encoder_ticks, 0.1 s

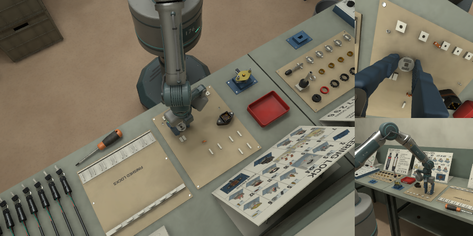R joints 42 49 91 6 43 -37, 483 -387 12, 1 8 -100, 17 98 8, 35. Torso joints 165. Camera 792 -682 964, -33 28 -90, 72 69 -5
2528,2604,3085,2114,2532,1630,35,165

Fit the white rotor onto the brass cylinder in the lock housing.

2528,2604,3083,2114,2534,1630,29,165
